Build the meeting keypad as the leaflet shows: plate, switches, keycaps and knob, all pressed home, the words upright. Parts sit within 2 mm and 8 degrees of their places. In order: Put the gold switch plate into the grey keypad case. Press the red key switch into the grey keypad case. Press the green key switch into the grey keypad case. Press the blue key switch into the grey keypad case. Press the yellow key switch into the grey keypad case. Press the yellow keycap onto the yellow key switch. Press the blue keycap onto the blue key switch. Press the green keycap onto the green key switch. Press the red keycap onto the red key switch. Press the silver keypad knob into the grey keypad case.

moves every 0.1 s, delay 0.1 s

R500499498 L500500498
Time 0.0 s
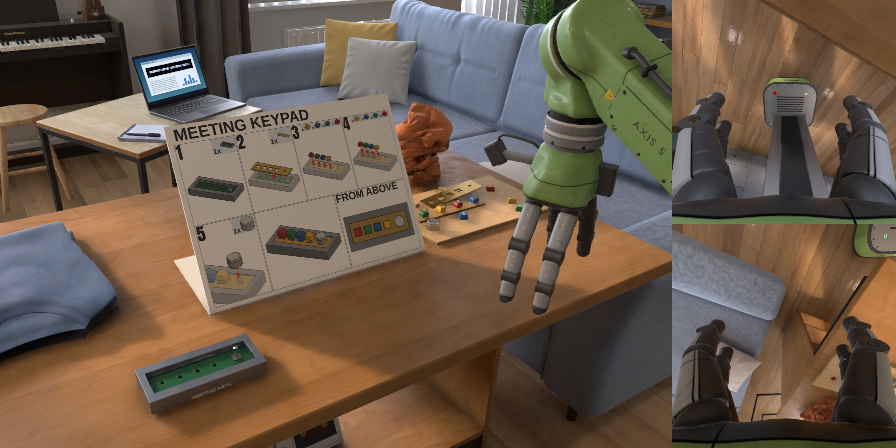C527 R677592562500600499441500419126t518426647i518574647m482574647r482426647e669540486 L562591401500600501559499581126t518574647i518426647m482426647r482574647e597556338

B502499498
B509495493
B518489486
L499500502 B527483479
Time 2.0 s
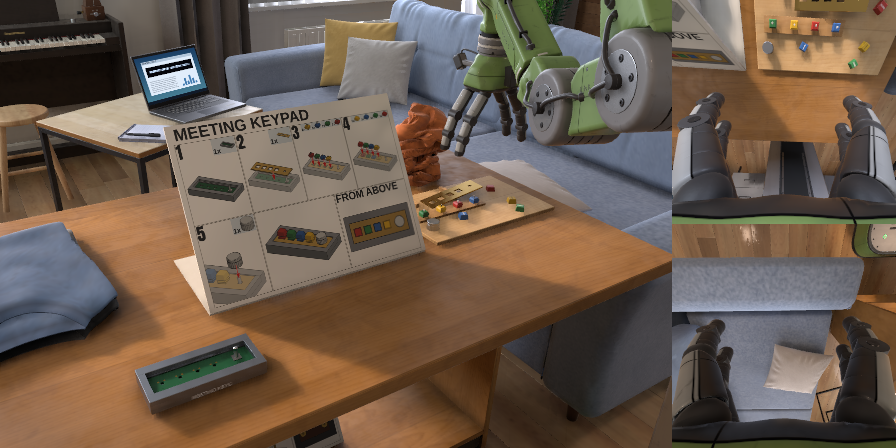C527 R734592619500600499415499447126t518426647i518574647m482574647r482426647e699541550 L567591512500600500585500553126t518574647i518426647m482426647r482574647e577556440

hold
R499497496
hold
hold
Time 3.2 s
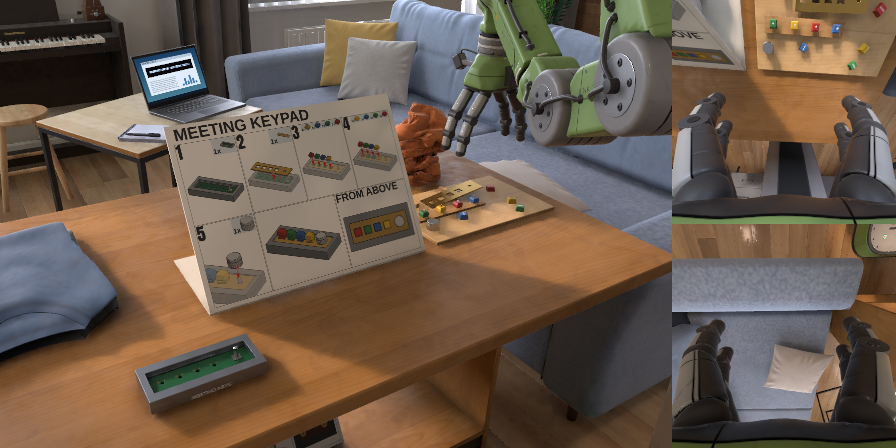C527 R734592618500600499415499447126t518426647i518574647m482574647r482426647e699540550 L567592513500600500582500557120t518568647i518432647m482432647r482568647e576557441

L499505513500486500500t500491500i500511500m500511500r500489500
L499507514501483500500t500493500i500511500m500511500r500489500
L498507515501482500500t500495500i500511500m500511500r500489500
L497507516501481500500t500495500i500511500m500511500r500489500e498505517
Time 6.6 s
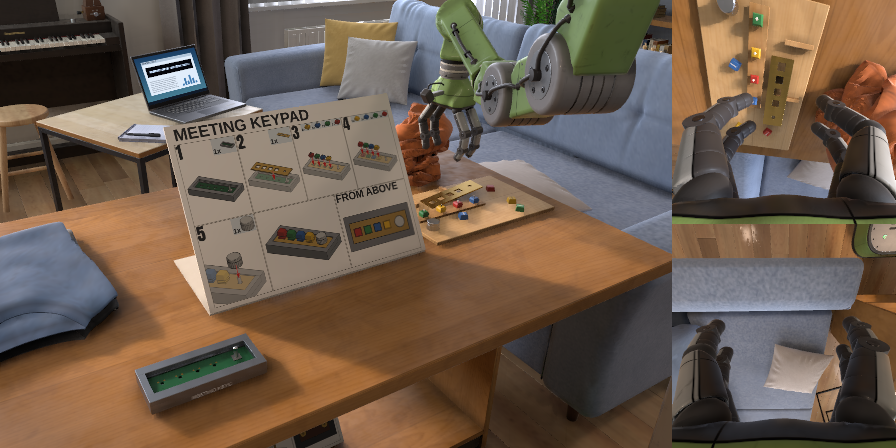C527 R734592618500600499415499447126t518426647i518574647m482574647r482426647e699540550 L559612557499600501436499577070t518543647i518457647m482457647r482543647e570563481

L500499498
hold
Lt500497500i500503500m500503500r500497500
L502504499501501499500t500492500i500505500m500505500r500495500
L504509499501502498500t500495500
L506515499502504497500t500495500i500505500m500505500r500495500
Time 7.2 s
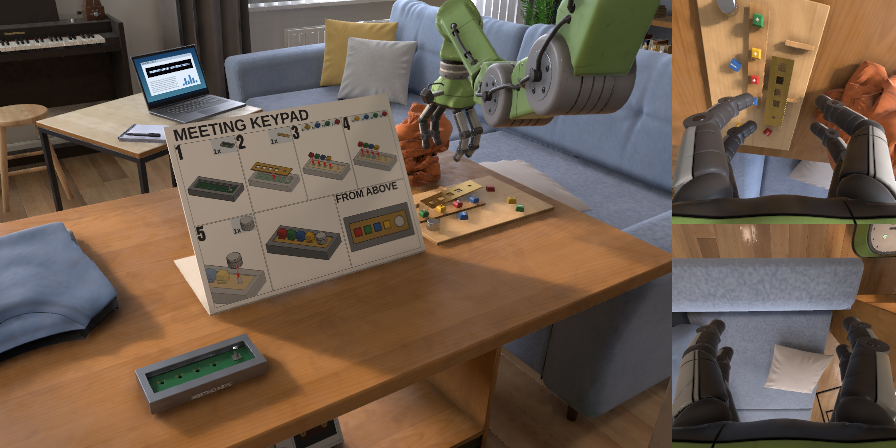C527 R734592618500600499415499447126t518426647i518574647m482574647r482426647e699540550 L560613557500600501436499577062t518538647i518460647m482460647r482540647e570564481

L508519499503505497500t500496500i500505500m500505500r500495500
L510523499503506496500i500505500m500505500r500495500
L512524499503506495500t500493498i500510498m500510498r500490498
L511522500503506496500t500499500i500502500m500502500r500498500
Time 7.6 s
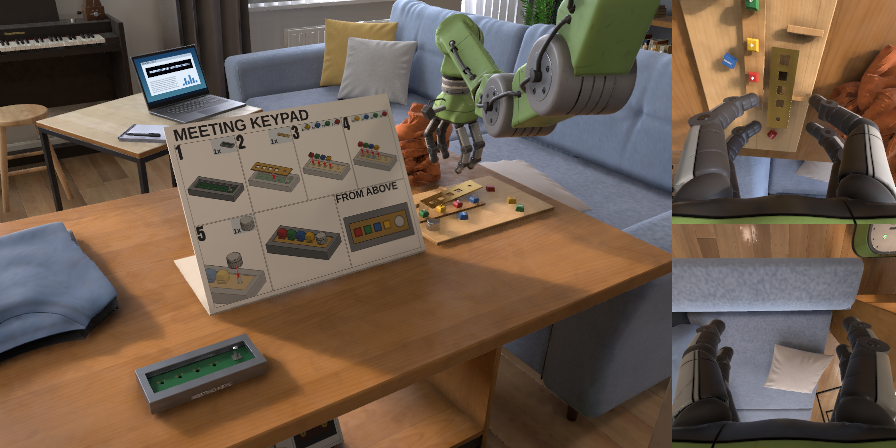C527 R734592618500600499415499447126t518426647i518574647m482574647r482426647e699540550 L564622557506600504442500582052t518534647i518466647m482466647r482534647e571568478

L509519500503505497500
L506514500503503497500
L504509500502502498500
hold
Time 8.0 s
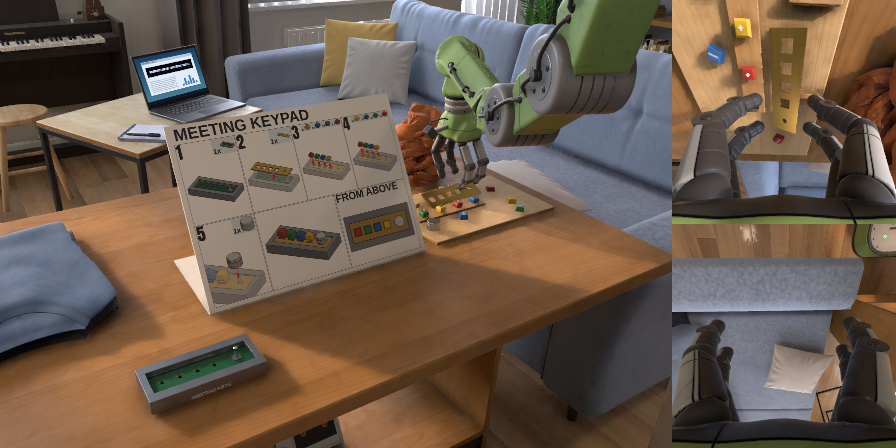C527 R734592618500600499415499447126t518426647i518574647m482574647r482426647e699540550 L568629558510599507447499585050t518533647i518467647m482467647r482533647e571571477

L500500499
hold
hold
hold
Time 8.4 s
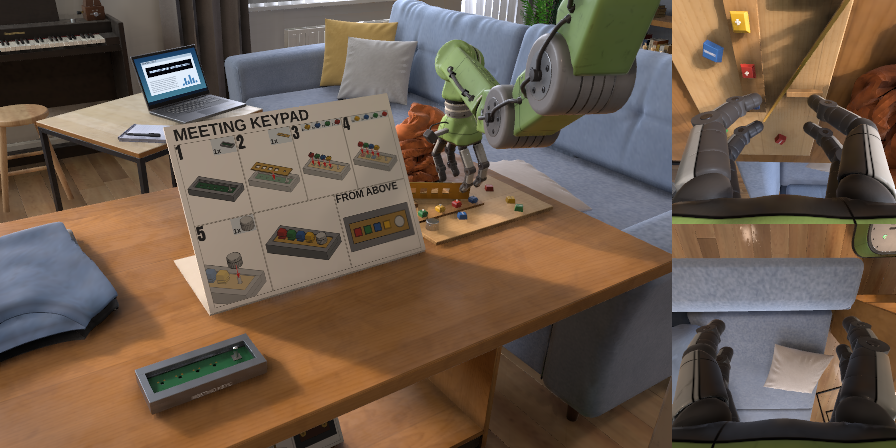C527 R734592618500600499415499447126t518426647i518574647m482574647r482426647e699540550 L568630558511599507448499585050t518533647i518467647m482467647r482533647e571571477

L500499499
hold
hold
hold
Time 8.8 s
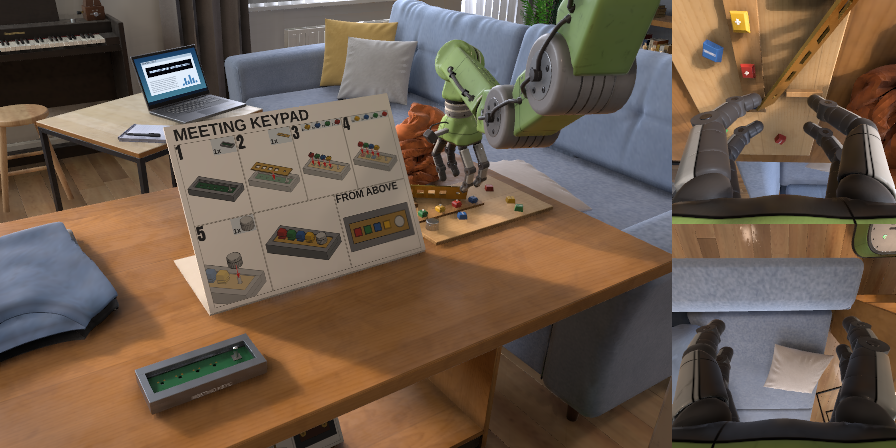C527 R734592618500600499415499447126t518426647i518574647m482574647r482426647e699540550 L568630558511599507448499585051t518533647i518467647m482467647r482533647e571571477

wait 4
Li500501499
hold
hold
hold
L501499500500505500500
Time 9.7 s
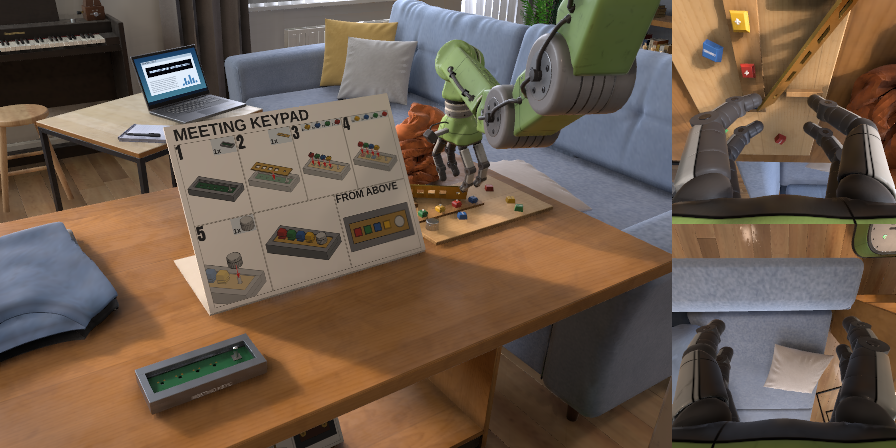C527 R734592618500600499415499447126t518426647i518574647m482574647r482426647e699540550 L568630558511599507448499585050t518533647i518467646m482467647r482533647e571571477

L503499502500510501500i500500501
L505498502500513503500
L505498501500514503500
L505498500500515503500
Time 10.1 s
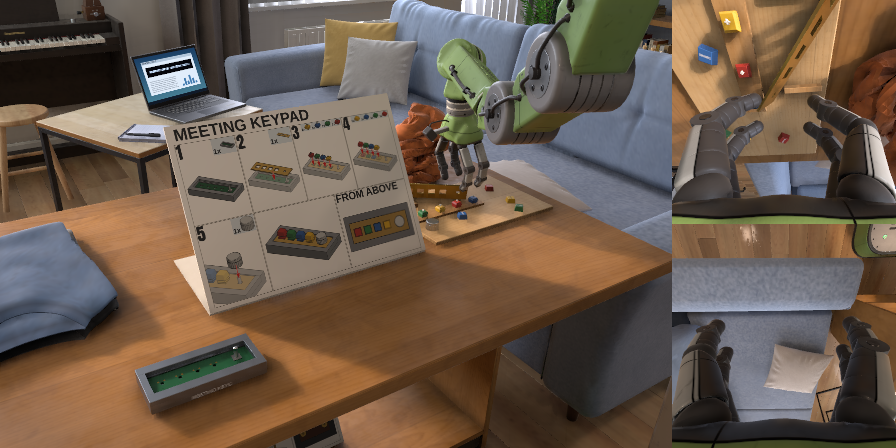C527 R734592618500600499415499447126t518426647i518574647m482574647r482426647e699540550 L570630559509599506461498592051t518533647i518467647m482467647r482533647e572569479

L504499500500515503500
L504499499500516503500
L505499499499517503500
L505499498499517503500
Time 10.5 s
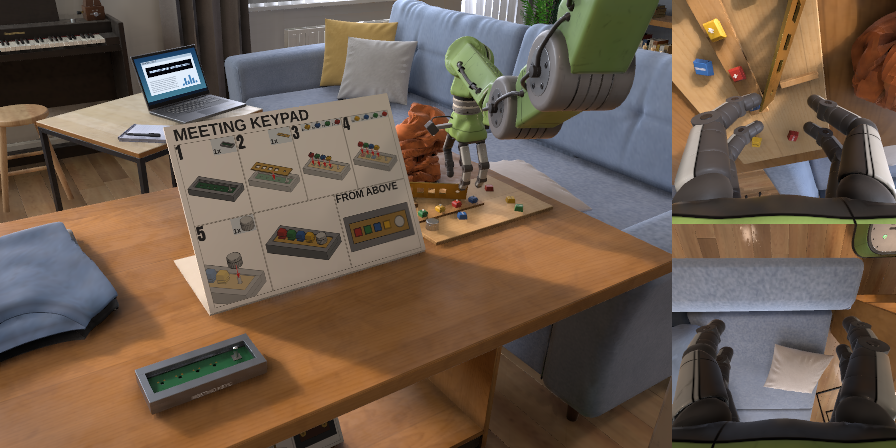C527 R734592618500600499415499447126t518426647i518574647m482574647r482426647e699540550 L571630560506600503483498599050t518533647i518467647m482467647r482533647e574567481

L505499499500517503500
L504500498500516503500
L502500498500514503500
L498500498500511502500
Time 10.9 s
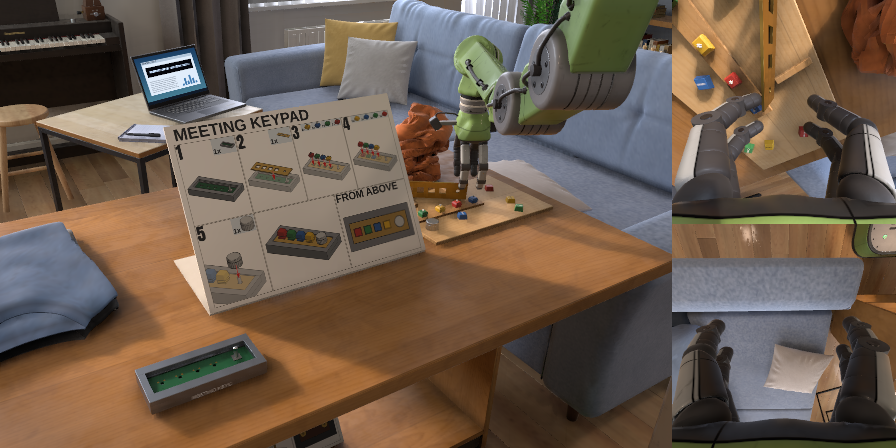C527 R734592618500600499415499447126t518426647i518574647m482574647r482426647e699540550 L573630560502600501507498600050t518533647i518467647m482467647r482533647e576567482

L495500499500507501500
L494500499500504501500
L494501498
L494501498
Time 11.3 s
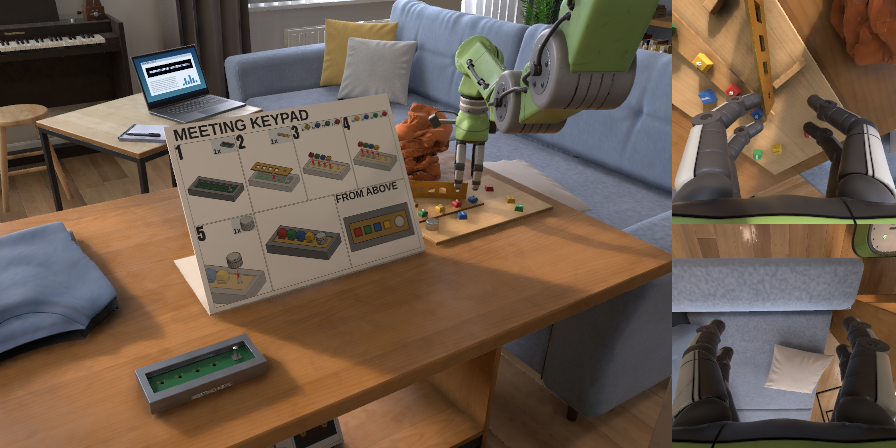C527 R734592618500600499415499447126t518426647i518574647m482574647r482426647e698540550 L572630560500600501517499599050t518533647i518467647m482467647r482533647e575566482

L494500499
L494500499
L494501499
L494501500
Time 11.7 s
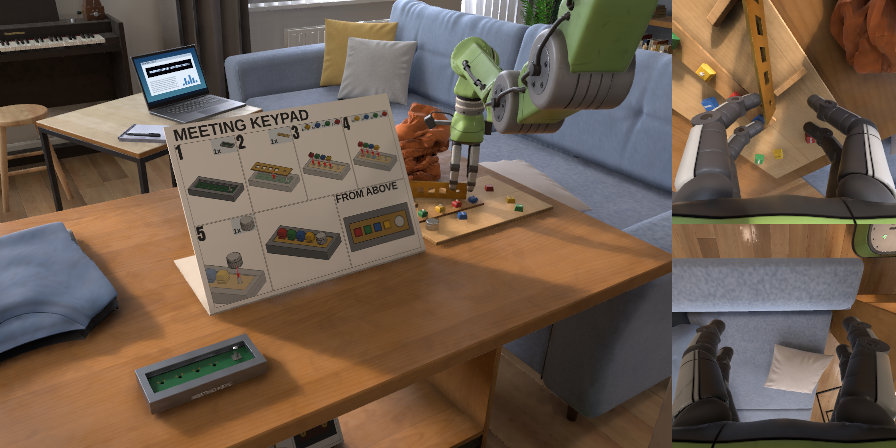C527 R734592618500600499415499447126t518426647i518574647m482574647r482426647e699540550 L569631560500600501517499599050t518533647i518467647m482467647r482533647e574566482

L494501500
L494501500
L494502499
L495501499
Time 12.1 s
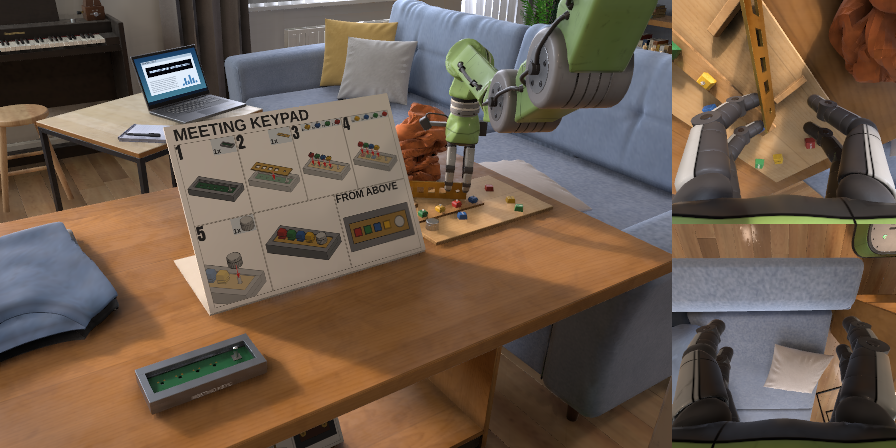C527 R734592618500600499415499447126t518426647i518574647m482574647r482426647e699540550 L567632560500600501517499599050t518533647i518467647m482467647r482533647e573566483

L495501499
L495501500
L494501499
L494501499
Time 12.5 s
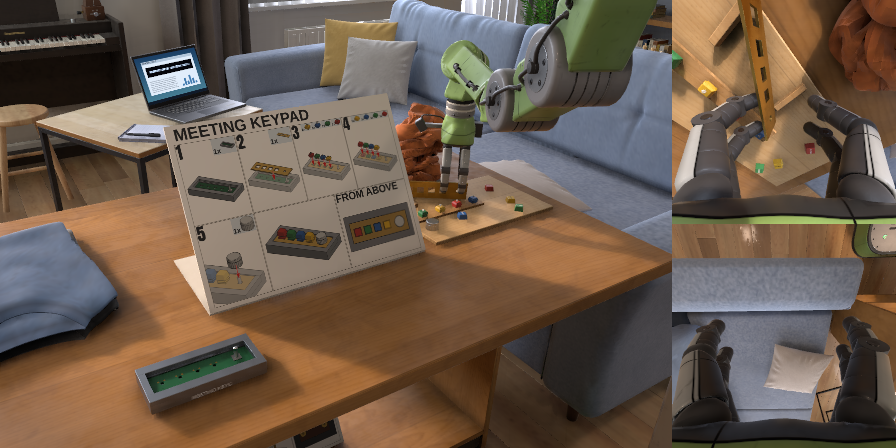C527 R734592618500600499415499447126t518426647i518574647m482574647r482426647e699540550 L565633560500600501517499599050t518533647i518467647m482467647r482533647e572566483

L494501500
L494501500
L494500499
L495500499
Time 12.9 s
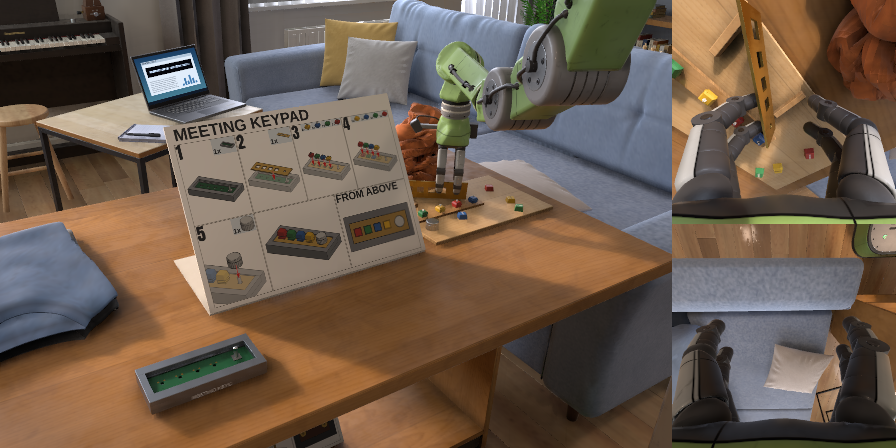C527 R734592618500600499415499447126t518426647i518574647m482574647r482426647e699540550 L562633561500600501517499599050t518533647i518467647m482467647r482533647e571566484

hold
L498500499
L499499499
hold
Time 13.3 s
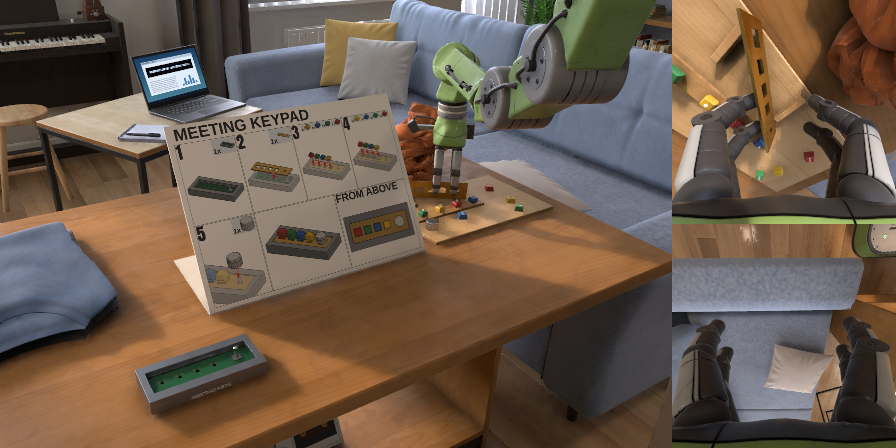C527 R734592618500600499415499447126t518426647i518574647m482574647r482426647e699540550 L561634561500600501517499599050t518533647i518467647m482467647r482533647e571565484

hold
hold
L499498495500497500500t500496500i500504500m500504500r500496500
L497497491500494500500t500490500i500510500m500509500r500491500
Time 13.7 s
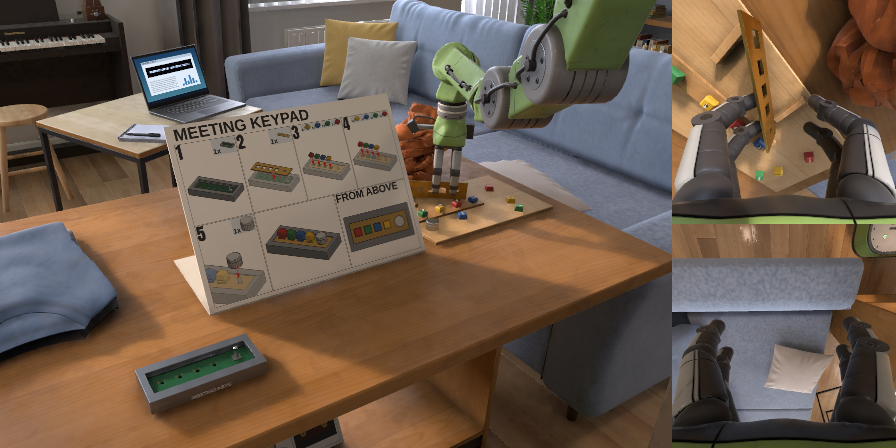C527 R734592618500600499415499447126t518426647i518574647m482574647r482426647e699540550 L561633561500600501517499599050t518533647i518467647m482467647r482533647e571566483

L496497489500493500500t500487500i500513500m500512500r500488500
L497496490500494500500t500491500i500509500r500491500
L498497493t500492498i500512497m500512497r500489497
Lt500484494i500524491m500524491r500476491
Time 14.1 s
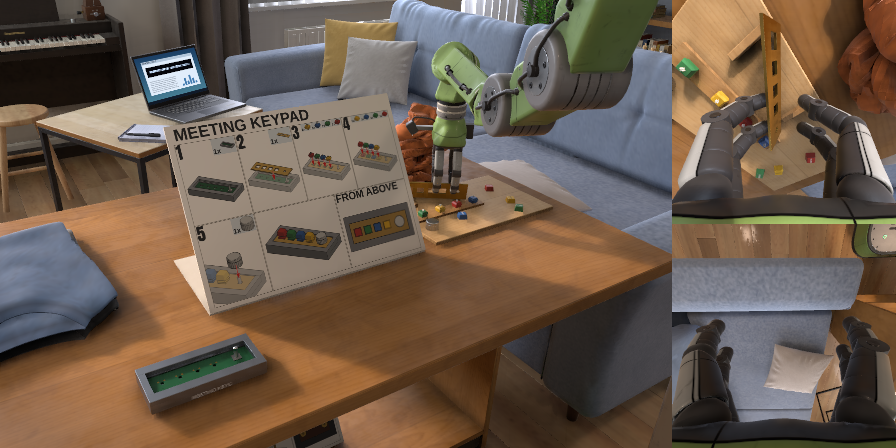C527 R734592618500600499415499447126t518426647i518574647m482574647r482426647e699540550 L560632557500600501508499600026t518521647i518478647m482478647r482522647e571568480

Lt500478490i500532485m500531485r500469485
Lt500502501i500496502m500496502r500504502
Lt500510505i500486506m500488506r500512506
Lt500511505i500484506m500486506r500514506
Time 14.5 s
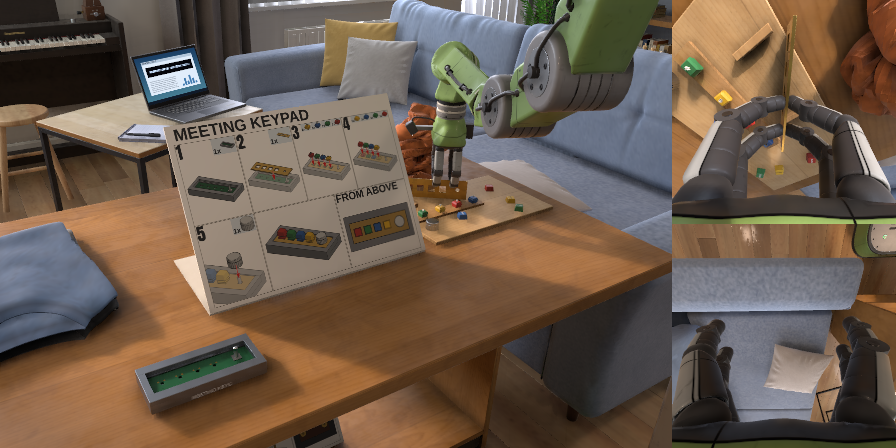C527 R734592618500600499415499447126t518426647i518574647m482574647r482426647e699540550 L560632557500600501508499600003t518511644i518492643m482491643r482509643e571567480

Lt500505502i500492503m500493503r500507503
Lt500495500i500505500m500505500r500495500
L500499498t500493499i500507499m500507499
L500499497t500493499i500507499m500507499r500493499
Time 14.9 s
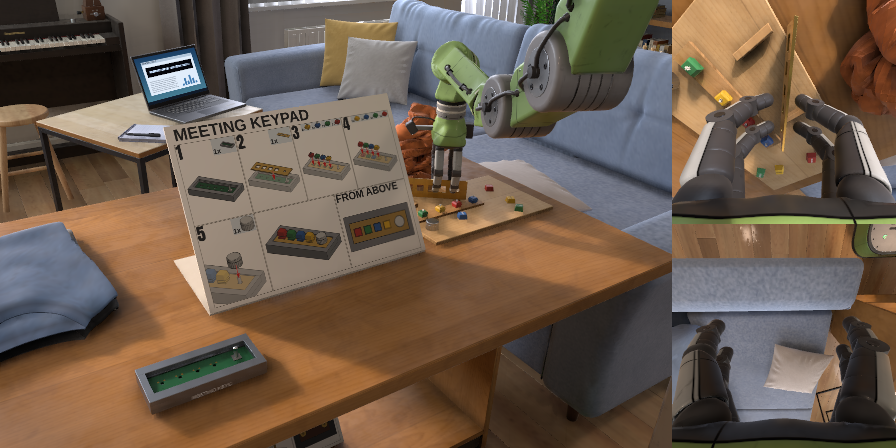C527 R734592618500600499415499447126t518426647i518574647m482574647r482426647e699540550 L560632557500600501508499600017t518516647i518483647m482483647r482517647e571568480

L500498496t500494500i500506500m500506500r500494500
L500498496t500495500i500505500m500505500r500495500
Lt500495500i500505500m500505500r500495500
Lt500495500i500506500m500506500r500494500
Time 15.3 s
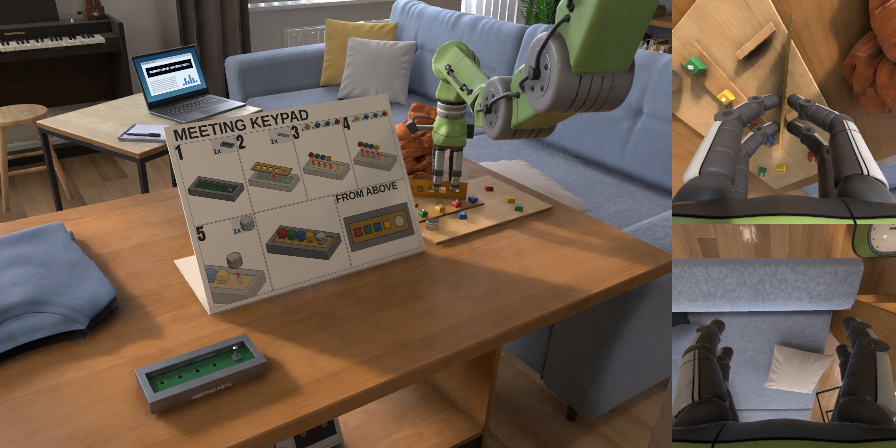C527 R734592618500600499415499447126t518426647i518574647m482574647r482426647e699540550 L560632556500600501508499600003t518509647i518490647m482490647r482510647e571568479

Lt500498499i500503499m500504499r500497499
Lt500493496i500510495m500510495r500490495
L499498498t500488493i500517490m500517490r500484490
L499495499500499499500t500486493i500519490m500519490r500481490
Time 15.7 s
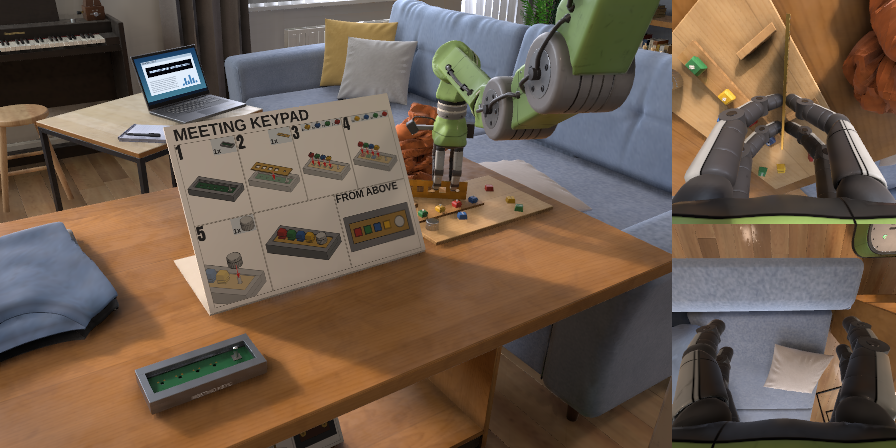C527 R734592618500600499415499447126t518426647i518574647m482574647r482426647e699540550 L560632556500600501508499600000t518508646i518493646m482492647r482507646e571568479

L499490499500498499500r500482491
L499487499500497500500
L499486499500496500500t500488494
L500490499498493500500
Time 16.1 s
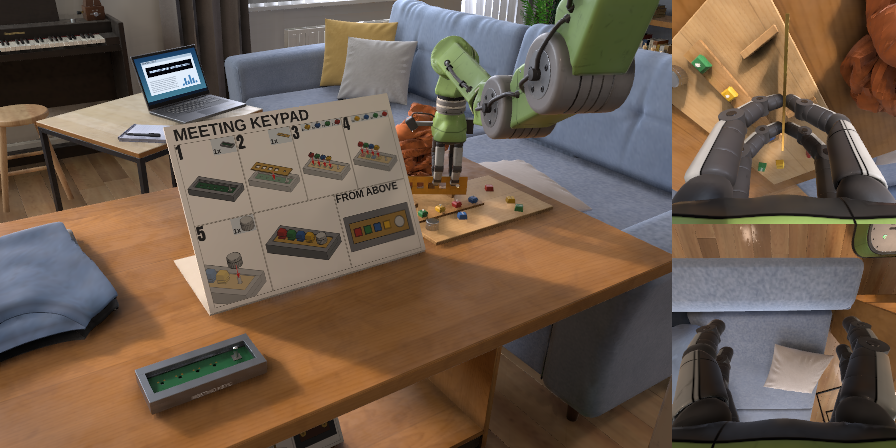C527 R734592618500600499415499447126t518426647i518574647m482574647r482426647e699540550 L559628556500600501504499600000t518507646i518493646m482493646r482507646e570567479

L499493499497489499500
L498495499496487499500
L496496500496486499500
L496497500495485499500
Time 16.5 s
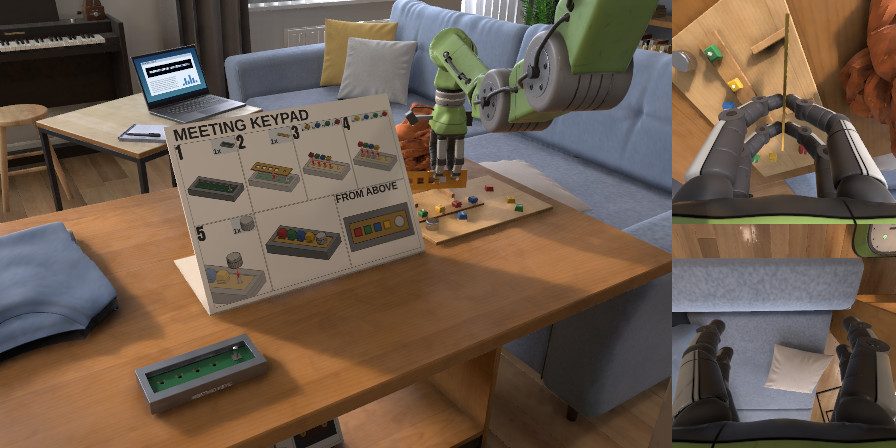C527 R734592618500600499415499447126t518426647i518574647m482574647r482426647e699540550 L559626556502600496488504599000t518507646i518493646m482493646r482507646e569564483

L496496501496485498500
L496497500496485498500
L496497500496485499500
L497498499495485499500
